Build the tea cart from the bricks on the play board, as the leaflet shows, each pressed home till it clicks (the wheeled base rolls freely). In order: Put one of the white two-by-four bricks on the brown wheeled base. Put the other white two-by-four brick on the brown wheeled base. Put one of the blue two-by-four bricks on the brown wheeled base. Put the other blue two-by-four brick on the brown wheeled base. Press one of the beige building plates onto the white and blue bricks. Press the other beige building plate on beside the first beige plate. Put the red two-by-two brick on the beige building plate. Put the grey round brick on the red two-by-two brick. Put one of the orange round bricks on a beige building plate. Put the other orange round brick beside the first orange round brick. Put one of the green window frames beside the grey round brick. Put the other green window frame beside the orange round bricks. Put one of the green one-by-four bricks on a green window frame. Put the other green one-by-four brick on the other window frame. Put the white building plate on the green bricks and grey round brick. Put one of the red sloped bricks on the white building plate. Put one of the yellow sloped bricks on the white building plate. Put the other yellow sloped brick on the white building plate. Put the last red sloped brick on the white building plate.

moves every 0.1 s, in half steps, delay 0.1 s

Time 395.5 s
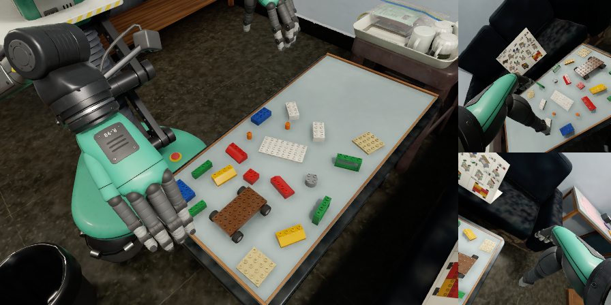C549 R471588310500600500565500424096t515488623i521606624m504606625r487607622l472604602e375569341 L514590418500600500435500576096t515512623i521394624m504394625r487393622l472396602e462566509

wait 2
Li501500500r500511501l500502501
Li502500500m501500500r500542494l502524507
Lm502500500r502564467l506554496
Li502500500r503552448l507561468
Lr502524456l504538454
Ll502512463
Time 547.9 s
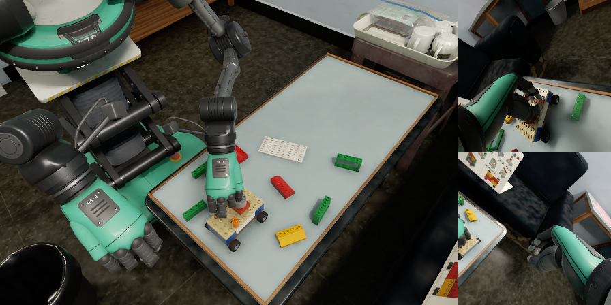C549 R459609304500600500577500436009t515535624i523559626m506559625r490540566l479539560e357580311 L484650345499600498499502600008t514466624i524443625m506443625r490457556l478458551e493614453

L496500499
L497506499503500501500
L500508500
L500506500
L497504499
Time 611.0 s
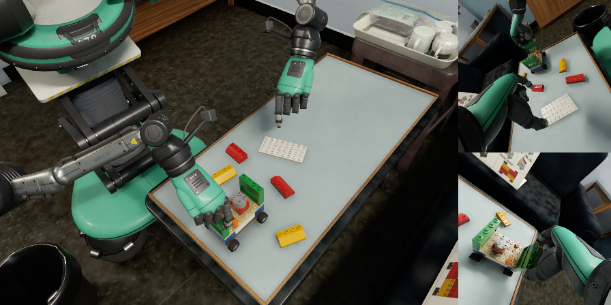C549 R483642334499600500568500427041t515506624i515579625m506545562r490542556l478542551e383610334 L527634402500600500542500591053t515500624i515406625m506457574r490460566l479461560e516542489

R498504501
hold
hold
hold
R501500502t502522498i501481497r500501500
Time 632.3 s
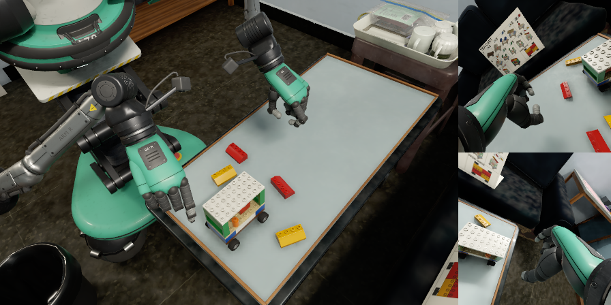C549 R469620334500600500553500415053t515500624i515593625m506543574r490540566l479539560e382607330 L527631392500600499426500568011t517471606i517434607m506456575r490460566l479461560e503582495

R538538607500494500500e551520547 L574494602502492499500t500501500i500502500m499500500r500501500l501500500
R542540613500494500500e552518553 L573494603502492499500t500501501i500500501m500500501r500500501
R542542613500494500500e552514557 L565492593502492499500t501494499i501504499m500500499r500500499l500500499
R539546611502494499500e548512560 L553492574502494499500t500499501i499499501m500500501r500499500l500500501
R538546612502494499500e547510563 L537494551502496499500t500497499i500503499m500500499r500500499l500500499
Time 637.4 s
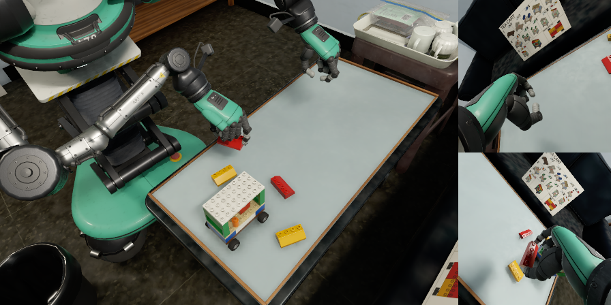C549 R492635382500600500592500461039t515510624i516583625m506545563r490542556l478542551e406600334 L550628425500600500421500561006t518468606i518438608m506457574r490460566l478461560e482583509

R494484414502438499500
R494482414502438499500
R494482414502438499500
R494482416502438499500
R494482416502438499500
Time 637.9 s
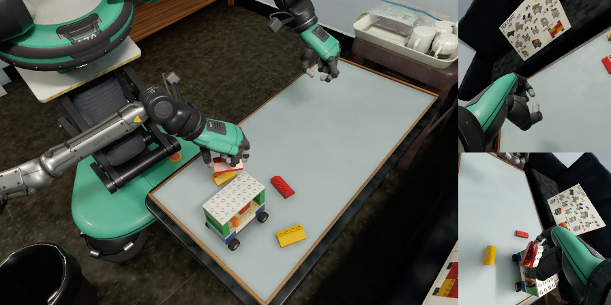C549 R490630359499600500598501518039t515510624i516583625m506545563r490542556l478542551e390589317 L550628425500600500421500561006t518468606i518438608m506457574r490460566l478461560e482583509

R495488420502442499500
R496498428502448499500
R497512444502458499500
R499524465500472500500
R498526482501486502500
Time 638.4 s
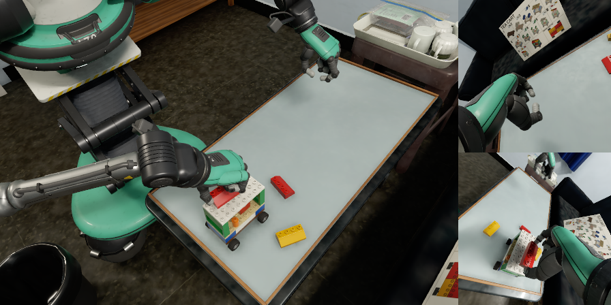C549 R489628340500600501578499563039t515510624i516583625m506545563r490542556l478542551e389583313 L550628425500600501421500561006t518468606i518438608m506457574r490460566l478461560e482583509

R499518492
R501510497
Rt502521498i501479497r500501500
hold
hold
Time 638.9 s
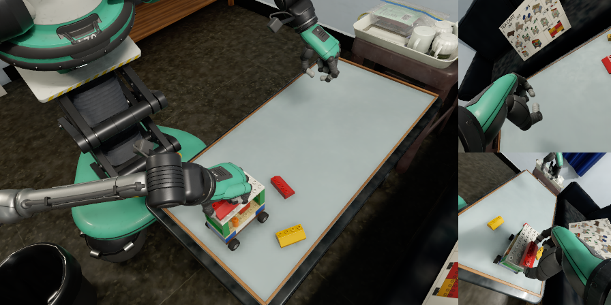C549 R489633337499600501573500568039t515510624i516583625m506545563r490543556l478542551e390584314 L550628425500600501421500561006t518468606i518438608m506457574r490460566l478461560e482583509

R502504499499500498500
R504510499
R504510499
R502506499
R502504499
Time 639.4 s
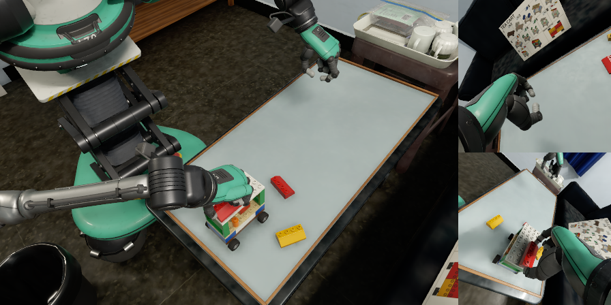C549 R490635337500600501574499568039t515510624i515583625m506545563r490543556l478542551e391585314 L550628425500600501421500561006t518468606i518438608m506457574r490460566l478461560e482583509

R500504500
R499504503
R495502504
hold
R496502501
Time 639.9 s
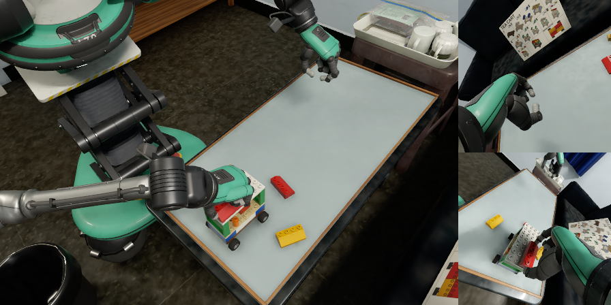C549 R490635337500600501573499568039t515510624i515583625m506545563r490543556l478542551e391585315 L550628425500600501421500561006t518468606i518438608m506457574r490460566l478461560e482583509

hold
R502502499
hold
hold
hold
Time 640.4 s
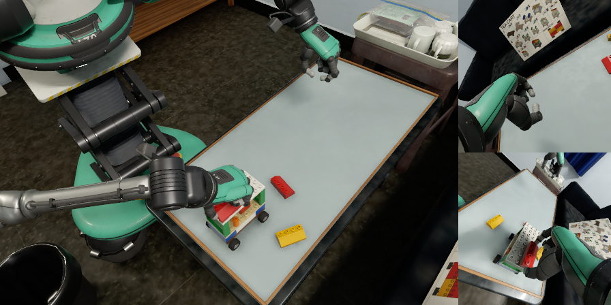C549 R490635337500600501573499568039t515510624i515583625m506545563r490543556l478542551e391585315 L550628425500600501421500561006t518468606i518438608m506457574r490460566l478461560e482583509

R499508498501502497500t503531494i503470494
R499514496505502494500t503535492i503466492
R497518497506500494500t503537492i503465492
R497524497506500494500i503464491
R497526497
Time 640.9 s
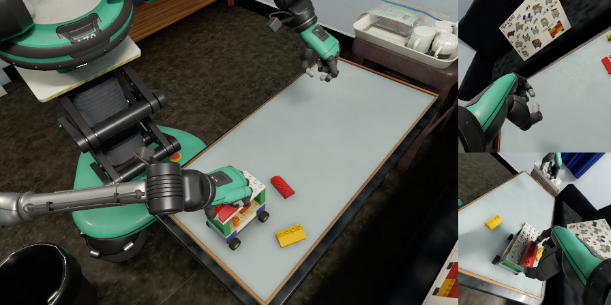C549 R490636337504600503573495568038t515511624i515583625m506545563r490543556l478542551e389586315 L550628425500600500421500561006t518468606i518438608m506457574r490460566l478461560e482583509

R499526496499502503500
R501526497493502511500t503534493i504466492
R502526499490500514500
R500526500488500514500t503533493i504467493
R499524498491502511500
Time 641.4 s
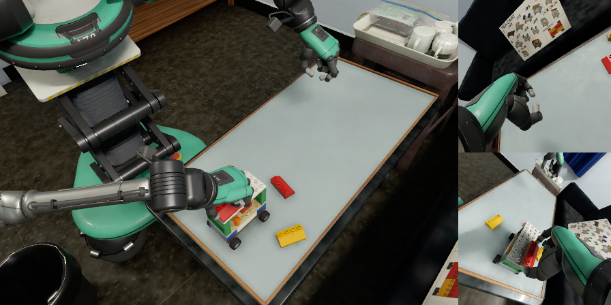C549 R490637338501600501573499568038t514511624i514583625m506545563r490543556l478542551e391586315 L550628425500600500421500561006t518468606i518438608m506457574r490460566l478461560e482583509

Rt503532494i504469494
R496522495503502501500t503531494i504470494
R494522494507500496500t503531495i504471495
R491522492508500493500t502530495i503472495e479510498
R492524494506500494500
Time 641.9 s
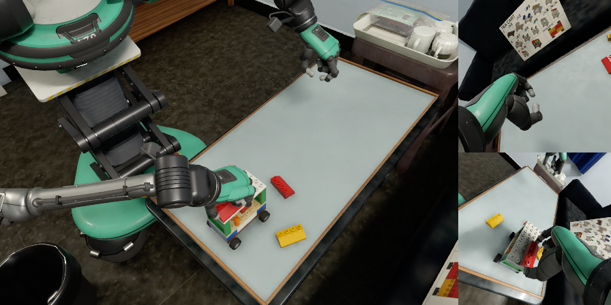C549 R490637338500600500574500568039t515510624i515582625m506545563r490543556l478542551e392586315 L550628425500600500421500561006t518468606i518438608m506457574r490460566l478461560e482583509

R495522497
Rt502532494i503470494
Rt503533494i504468494
hold
L499502496
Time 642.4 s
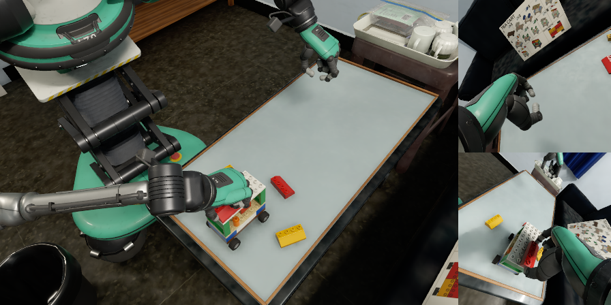C549 R490637337503600502573496568038t515510624i515582625m506545563r490543556l478542551e390586315 L550628425500600500421500561006t518468606i518438608m506457574r490460566l478461560e482583509

R495512497 L483510486500502500500
R495504497501500502500t502526496i502475496 L464518474500504500500
R496502499t500509500i500491500 L441528460500506500500
Rt500499500i500501500 L421534450500508500500
R499502503t500499500i500501500 L407538446500508500500
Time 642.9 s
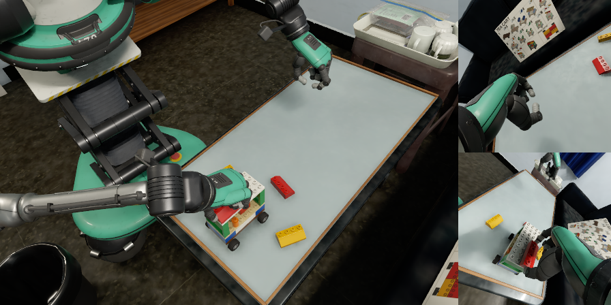C549 R489637337502600502574497567039t515510624i515583625m506545563r490543556l478542551e389586315 L543632419500600500422500563006t518468606i518438608m506457574r490460566l478461560e481585509

R501502502t500499500i500502500 L402540443500510500500
R501500502t501498500i501502500 L403540438498510501500
R500498500t501494500i501505500m500500502r500499501l500499501 L404540434498510501500
R500496500t500491500i500509500m500499506r500500503l500500503 L402540435500510500500
R501490502t500493500i499506500r500498506l500499503 L400540437500510500500
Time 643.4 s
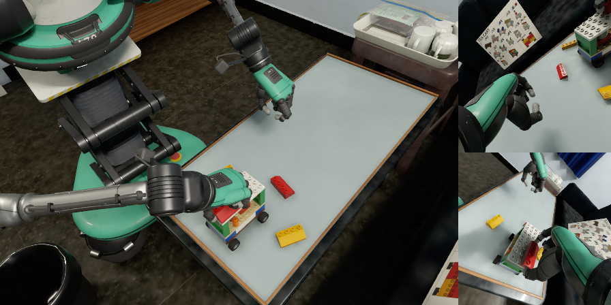C549 R489637337502600503574497568045t515506624i516587625m506545563r490543556l478542551e389586315 L517642403500600500428500569006t518468606i518438608m506457574r490460566l478461560e482591504

R500472500500502500500t500497500m500500506r500499503l501498506 L401540439499510503500
R496454495500506500500m500500506r500497504 L404540442499510503500
R486444481500522500500r500498504l500500503 L414538448500510500500
R471444467500540500500m500500503l500500502 L427536456500508500500
R459454458500554500500 L449530470498506501500
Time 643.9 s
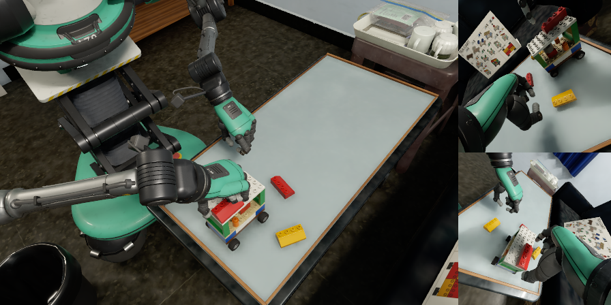C549 R488628335502600502578497562054t515500624i515593625m506544573r490540563l478539558e387583312 L492653387501600501434500576006t518468606i518438608m506457574r490460566l478461560e476607491

R454466454499560503500m500500501r500501501e427474481 L467524483
R453474452499562503500r500501501l501500501e431474486 L485514492
R455476449501564502500r500501501
R455474449501564502500
R453472450501564502500
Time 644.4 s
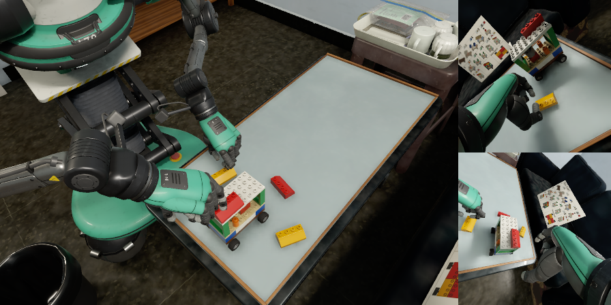C549 R476618322502600500599498511053t515500624i515593625m506544574r490540566l479539559e368577308 L484658382500600500436500577006t518468606i518438608m506457574r490460566l478461560e471612487

R453470450501564502500
R455470451501562502500
R460476454501558502500
R465484456501552504500
R475488466501540504500
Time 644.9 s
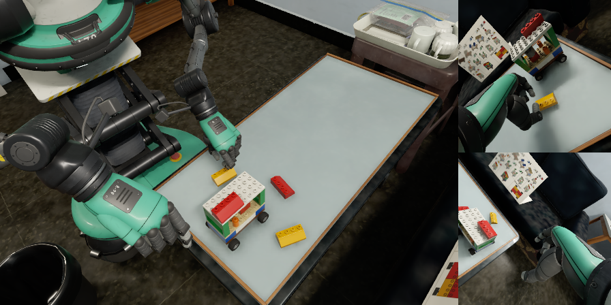C549 R464611309502600500589499455053t515500624i515593625m506544574r490540566l479539560e357573308 L484658382500600500436500577006t518468606i518438608m506457574r490460566l478461560e471612487

R483490478499528503500e499490496
R491494490498516501500
hold
R500500500501500502500
hold
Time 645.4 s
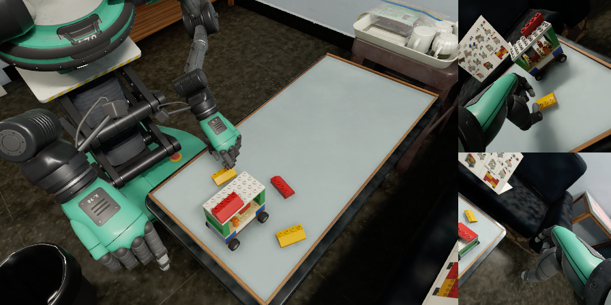C549 R460608304501600499576499435053t515500624i515593625m506544574r490540566l479539560e356572308 L484658382500600500436500577006t518468606i518438608m506457574r490460566l478461560e471612487

hold
L501518502
L499536503
L498538501501502502500e502498499
L500530500e506498498
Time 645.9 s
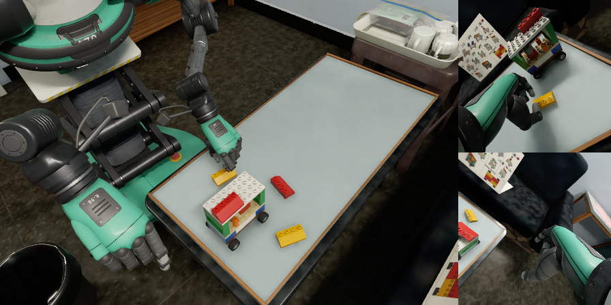C549 R460609304500600500577500436053t515500624i515593625m506544574r490540566l479539560e357572308 L484662382500600500436500577006t518468606i518438608m506457574r490460566l478461560e471612487

L501520502500500500500
L501514502
L500510500
hold
L498500501
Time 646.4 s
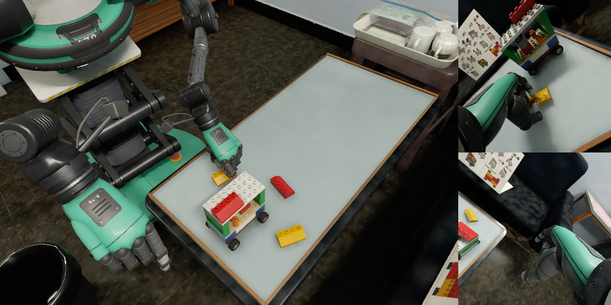C549 R460609304500600500577500436053t515500624i515593625m506544574r490540566l479539560e357571308 L484668383500600500437500578006t518468606i518438608m506457574r490460566l478461560e471612487

Lt500497500i500503500
Lt500499500i500501500
L500500500t500497499i500503499m500500498r500500498l501500498
Lt500497500i501503500m500499500r500500501l501500500
Lt500500499i500502499r499500500
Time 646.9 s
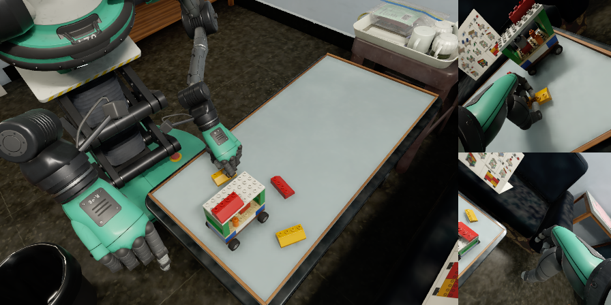C549 R460609304500600500577500436053t515500624i515593625m506544574r490540566l479539560e357571308 L484668383500600500437500578003t518466606i518440608m506457573r490460565l479461559e471612487

Lt500500501i500501501m500500501r500500501l500500501
Lt500501500i500501500
Lt500498499i500503499m500500498r500500499l500500499
Lt500497500i501504500m500500501r500500501l501500500
L500502500t500496500i501505500m500500501r500500501l501500500
L500504500t500497501r500500501l500500501
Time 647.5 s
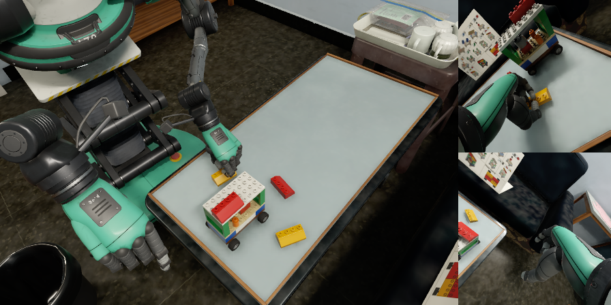C549 R460609304500600500577500436053t515500624i515593625m506544574r490540566l479539560e357571308 L484668383500600500437500578000t518464606i519444608m506457574r490460566l479461559e471612487

Lt500498501i500504500
L500504500t500501500i500501500r500500499
Lt500499498i500503498m500500498r500500498l500500498
L500502500t501497497m500500497r500500497l501500497
L500498500m500500497r500500497
L500492500t501496498i501503499m500500497r500500497l501499497
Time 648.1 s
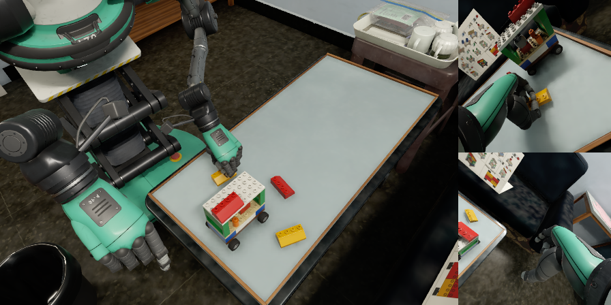C549 R460609304500600500577500436053t515500624i515593625m506544574r490540566l479539560e357572308 L484668382500600500437500578000t517463606i519447607m506456573r490460565l479461558e471612487

L500484500t500497499i500502500m500500497r500500497
L500480500m500500497r500500497l500500498
L500476500m500500497r500499498l500500498
L500476500l500500499
L500484500
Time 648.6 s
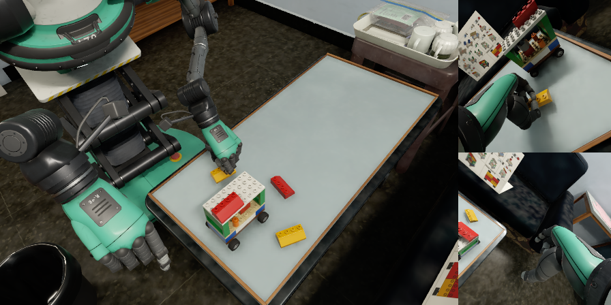C549 R460609304500600500577500436053t515500624i515593625m506544574r490540566l479539560e357571308 L484664382500600500437500577000t517463606i519447608m506456568r490460560l479460555e471612487

hold
hold
L502484499
L503464497499498498500
L507442489497494499500
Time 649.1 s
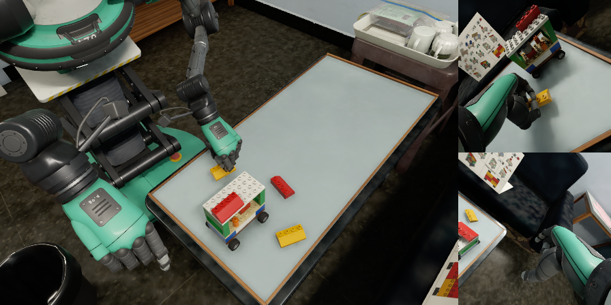C549 R460609304500600500577500436053t515500624i515593625m506544574r490540566l479539560e357572308 L484661382500600500437500578000t517463606i519447608m506456567r490459560l479460554e471611487

L511428482497492497500e507514475
L519420469497490497500e511522455
L528422455497490497500
L534426441497492497500
L535434432497492497500
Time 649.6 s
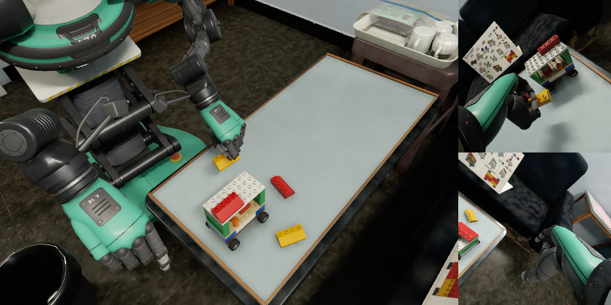C549 R460608304500600500577500436053t515500624i515593625m506544574r490540566l479539560e357571308 L489643375502600497431504573000t517463606i519447608m506456567r490459560l479460554e473616478

L537442423499492496500
L536452421499492496500
L533462425497494497500
L528474435497496497500
L520494456497496499500
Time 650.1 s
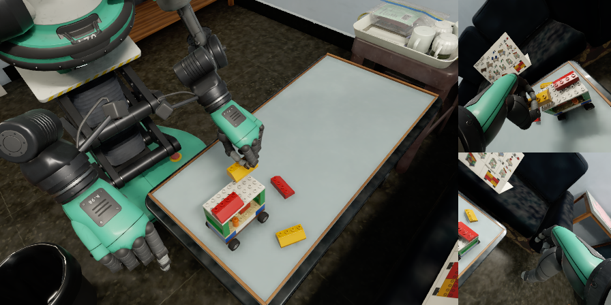C549 R460609304500600500577500436053t515500624i515593625m506544574r490540566l479539560e357571308 L499628355505600496426507567000t517463606i519447608m506456567r490459560l479460554e478621450

L512514477t502497498
L506518494r500499499
L501512502i500501499r500499500
L499506504e505500509
Lt501498499m500500501
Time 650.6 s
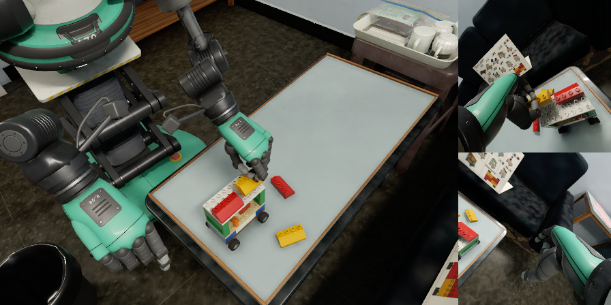C549 R460609304500600500577500436053t515500624i515593625m506544574r490540566l479539560e357571308 L502630349506600495425508566000t517463606i519447608m506456567r490459560l479460554e478621445

hold
hold
L498512501496502495500
L499524503493502492500
L499526503
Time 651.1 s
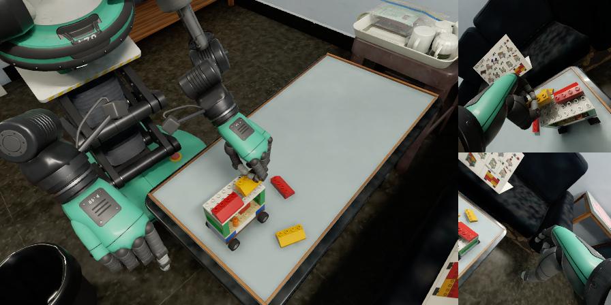C549 R460609304500600500577500436053t515500624i515593625m506544574r490540566l479539560e357572308 L502631349507600494426510566000t517463606i519447608m507456568r490458560l479460554e479621447

L497520499497500497500
L497510497
L496504499
L496502499
L496502499
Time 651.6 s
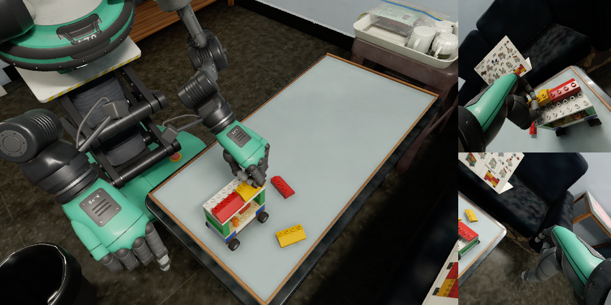C549 R460609304500600500577500436053t515500624i515593625m506544574r490540566l479539560e357572308 L501636349511599491426514566000t517463606i519447608m507456568r490458560l479460554e477621450

L497504499
L499504498
L498502501
L497500503
L495500506
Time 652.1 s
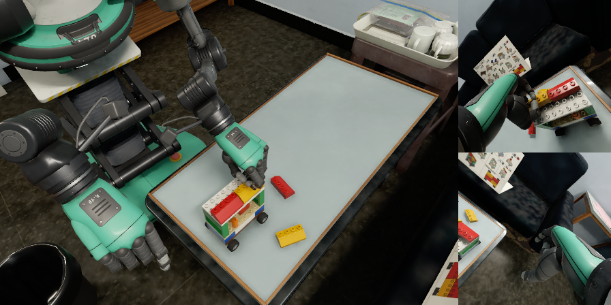C549 R460609304500600500577500436053t515500624i515593625m506544574r490540566l479539560e357572308 L501636349511599491426514566000t517463606i519447608m507456568r490458560l479460554e477621450

hold
L498500501
L502502499
hold
hold
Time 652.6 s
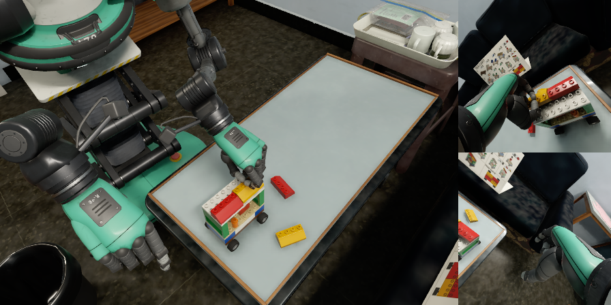C549 R460609304500600500577500436053t515500624i515593625m506544574r490540566l479539560e357572308 L500637349511599491426514566000t517463606i519447608m507456568r490458560l479460554e477622451

Li500502499
Lt501497499i500503499m500500499
L500502500503500503500t502496498i501504498r499500499
L502504499512500511500t502493497i501506497m500499498r499499498l500499499
L502506499523500520500t502492496i501507496m500500497r500499497l500499498
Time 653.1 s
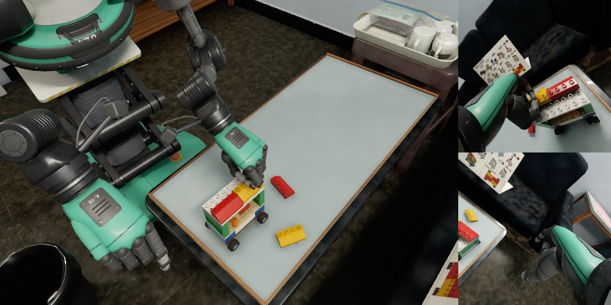C549 R460609304500600500577500436053t515500624i515593625m506544574r490540566l479539560e357572308 L500637349510599492426513566000t517463606i519447608m507456567r490458560l479460554e477622450

L501508497527500525500m500500497e512494446
L499512496526500523500m500499497r500499498l500499498e522488451
L498518501517500515500e517492476
L499524503
L499528504i501505499r500500499
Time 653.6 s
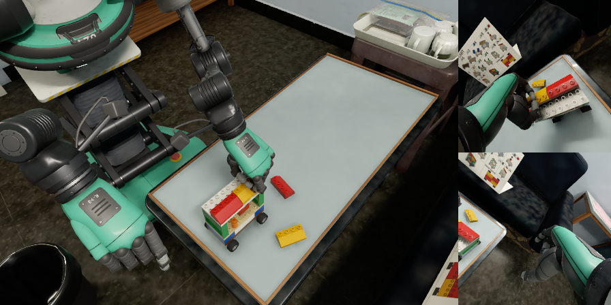C549 R460608304500600500577500436053t515500624i515593625m506544574r490540566l479539560e357571308 L500637349492599510426487566000t518463606i519448606m507455563r490457557l478458551e481619439

L499530504t501491496i501506500
L499534504504500501500
L499538504
L497538505
hold
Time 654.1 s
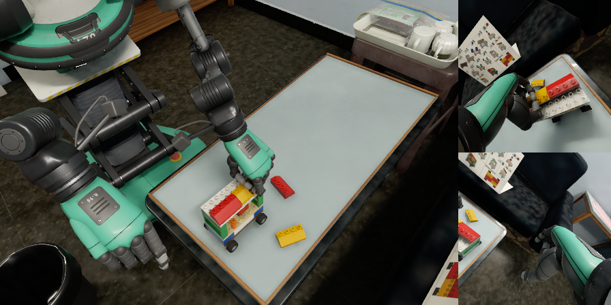C549 R460608304500600500577500436053t515500624i515593625m506544574r490540566l479539560e357571308 L500638349492599510426487566000t519465606i521450604m507455563r490457556l478458551e481619439

hold
hold
L500540506
L500544506
hold
